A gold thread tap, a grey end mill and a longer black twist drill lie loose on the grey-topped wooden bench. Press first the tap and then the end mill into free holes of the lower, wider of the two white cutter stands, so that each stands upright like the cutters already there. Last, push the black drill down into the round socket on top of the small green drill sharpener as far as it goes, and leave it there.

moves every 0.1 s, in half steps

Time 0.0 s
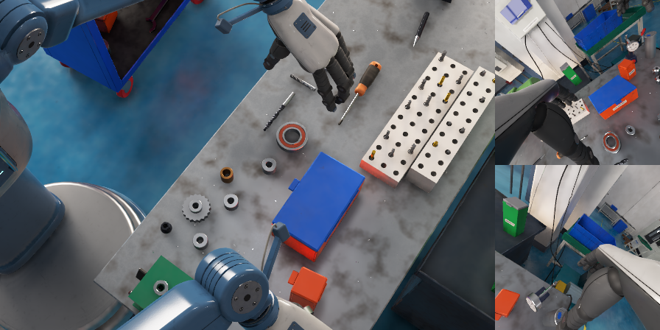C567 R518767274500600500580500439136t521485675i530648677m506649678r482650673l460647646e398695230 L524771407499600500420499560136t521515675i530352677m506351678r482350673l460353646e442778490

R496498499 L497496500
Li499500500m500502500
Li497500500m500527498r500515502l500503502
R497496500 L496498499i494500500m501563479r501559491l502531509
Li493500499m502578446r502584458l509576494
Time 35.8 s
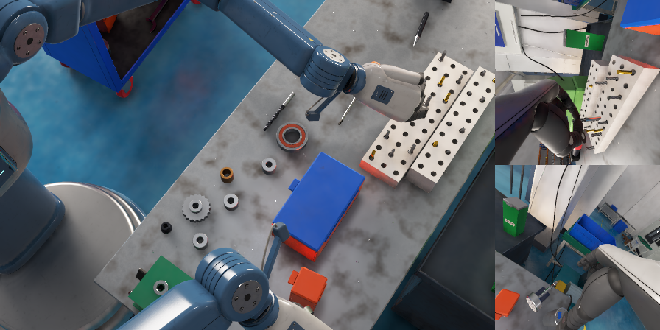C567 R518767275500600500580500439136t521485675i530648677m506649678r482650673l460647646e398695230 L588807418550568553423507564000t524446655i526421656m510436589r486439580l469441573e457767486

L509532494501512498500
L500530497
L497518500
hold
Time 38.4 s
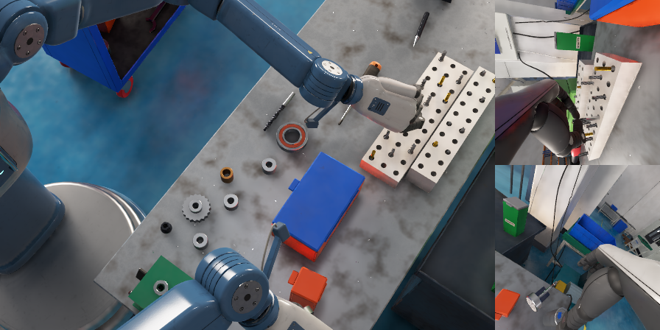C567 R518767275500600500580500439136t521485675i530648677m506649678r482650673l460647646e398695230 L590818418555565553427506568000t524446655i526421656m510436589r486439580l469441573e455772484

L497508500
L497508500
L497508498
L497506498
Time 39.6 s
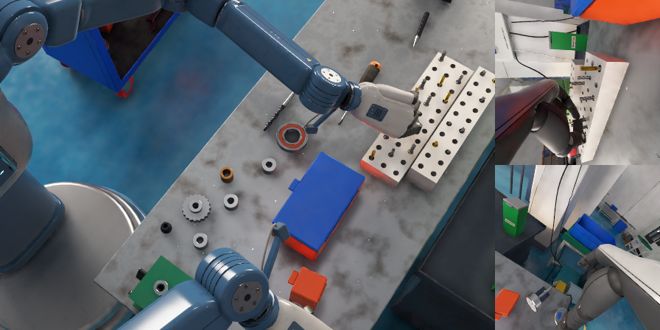C567 R518767275500600500580500439136t521485675i530648677m506649678r482650673l460647646e398695230 L590825418555565553427506568000t524446655i526422656m510436589r486439580l469441573e454776482

L497504500
L496502499
L496502499
L498500499
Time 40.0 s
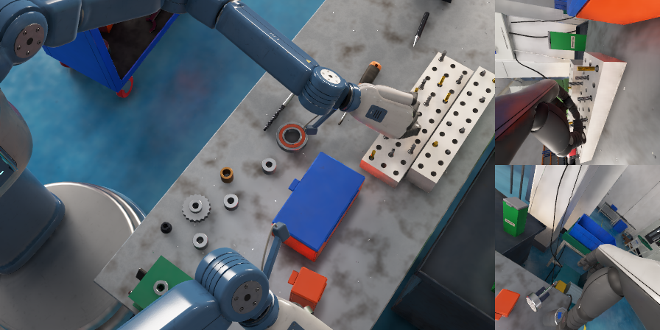C567 R518767275500600500580500439136t521485675i530648677m506649678r482650673l460647646e398695230 L590826418555565553427506568000t525446655i527422656m510436589r486439580l469441572e453777482

L497504500
L497496500
hold
hold
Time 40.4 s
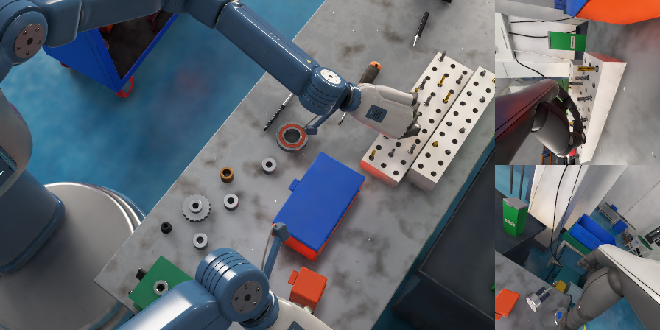C567 R518767275500600500580500439136t521485675i530648677m506649678r482650673l460647646e398695230 L590826418555565553427506568000t524446655i527422656m510436589r486439580l469441572e453777482

hold
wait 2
Lt500496498i500504497
Lt500499500i500501500
Lt500501500i500499500
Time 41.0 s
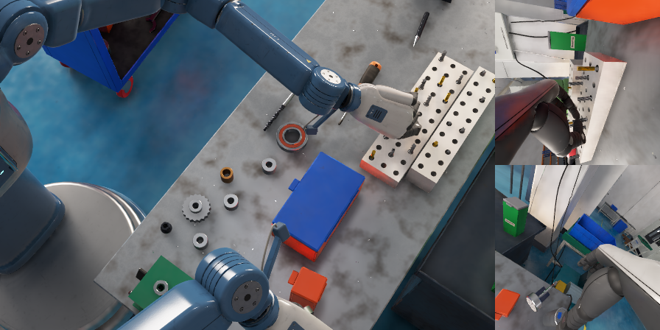C567 R518767275500600500580500439136t521485675i530648677m506649678r482650673l460647646e398695230 L590826418555565553427506568000t524446655i526422657m510436589r486439580l469441572e453777482

hold
Lt500502500i500499500
Lt500502500i500498500
Lt500505500i499495500m500501503r500501502l500501502
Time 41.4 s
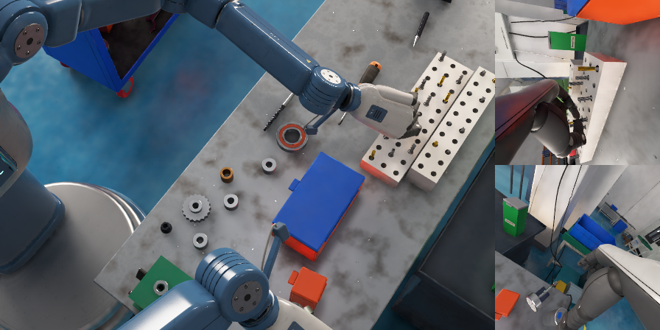C567 R518767275500600500580500439136t521485675i530648677m506649678r482650673l460647646e398695230 L590826418555565553427506568000t524448655i527420657m510436589r486439580l469441572e453777482

Li499495500m500501508r500504505l500502505
Li499496500m499501508r500503509l501503508
Lm499500509r500501506l501501506
Lm499500508r500500503
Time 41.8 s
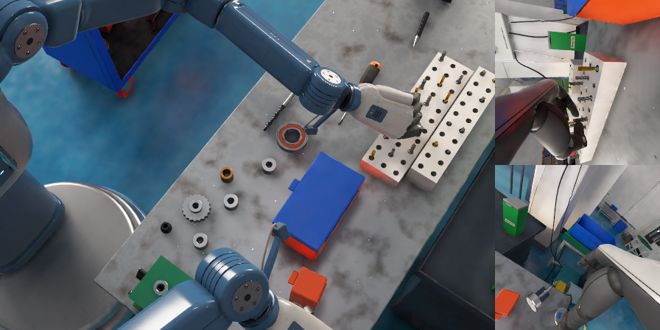C567 R518767275500600500580500439136t521485675i530648677m506649678r482650673l460647646e398695230 L590826418555565553427506568004t524452655i526415657m509438599r486442588l469444580e453777482

Lm500501507r500500503l500500502
Ll500500502
Lm500500502r500500503l500500502
Lr500500503l501500502
Lr500500503l501500502
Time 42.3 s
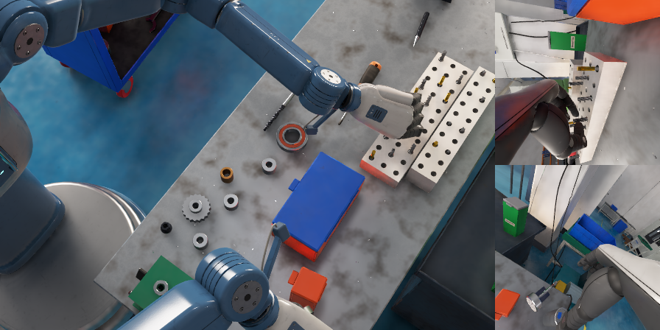C567 R518767275500600500580500439136t521485675i530648677m506649678r482650673l460647646e398695230 L590826418555565553427506568004t524452655i526415657m509438605r486442592l470444583e453777482

hold
L497486500t500502500i499498500r500501502l500501502
L497464500
L481448506495498504500
L448448517485498514500l501500500
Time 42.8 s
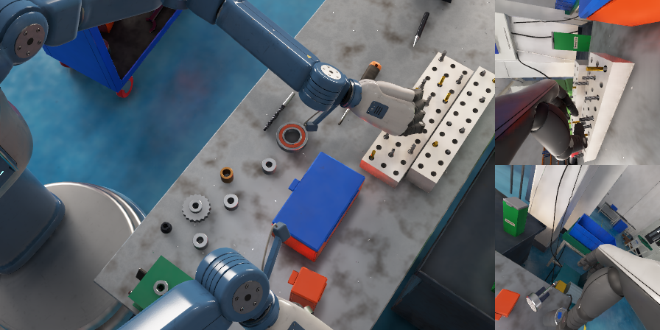C567 R518767275500600500580500439136t521485675i530648677m506649678r482650673l460647646e398695230 L589821418554566552427506568007t524454655i525413657m509438605r486443594l469445585e454774484

L421456527476498522500e464472550
L406468531473496527500e438520531
L401482534472496532500e431532524
R498498499 L402488533472496532500
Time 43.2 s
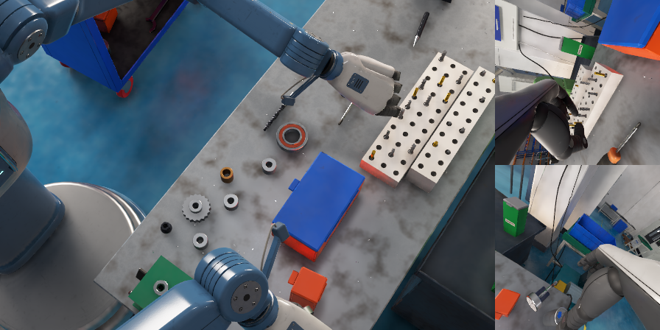C567 R518767275500600500579500439136t521485675i530648677m506649678r482650673l460647646e398695230 L570815423541582539425506566007t524454655i525413657m509438605r486443594l470444585e441773494

L402496533473494530500
R497498500 L398512535473494530500
L397524536473494530500
L397532536475496531500
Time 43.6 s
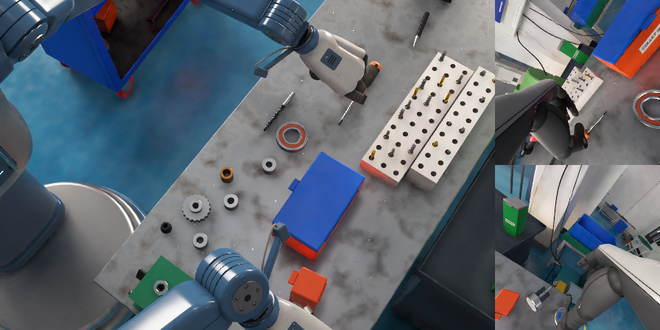C567 R518767275500600500580500439136t521485675i530648677m506649678r482650673l460647646e398695230 L552816428526594524423505564007t524454655i525413657m509438605r486443594l470444585e424776501

L400536536476496530500
L400540536476496527500
L408546532478496524500
L429552523483498520500
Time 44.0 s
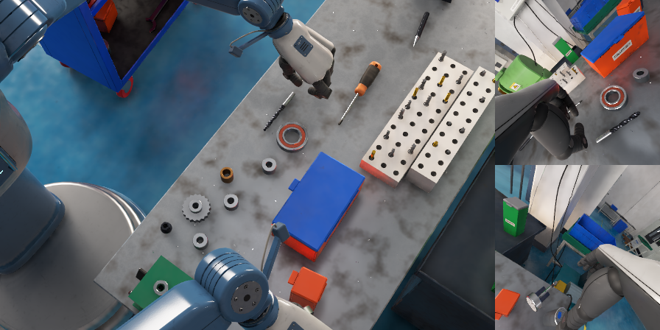C567 R518767275500600500580500439136t521485675i530648677m506649678r482650673l460647646e398695230 L529825436507600505421502561007t524454655i525413657m509438605r486443594l470444585e405780503

L452552515489498515500
L471544509496498509500
L482528504498500506500
R497498500 L492510501
